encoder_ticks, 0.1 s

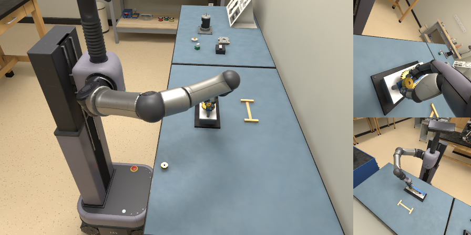R joints 114 34 68 80 147 77 101, 487 -41 103, 0 0 -100, -41 91 0, 20, tips 13 23 104, 20 55 105, 6 55 105, -9 36 47. Torso joints 676. Base. Camera 414 -879 770, -5 75 -66, 100 8 0
3347,2440,2822,2958,3720,2920,3199,20,13,23,104,20,55,105,6,55,105,-9,36,47,676,0,0,2048

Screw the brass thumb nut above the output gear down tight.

3297,2328,2858,2805,3712,3142,2940,24,13,20,104,20,58,105,6,57,105,-9,36,47,676,0,0,2048
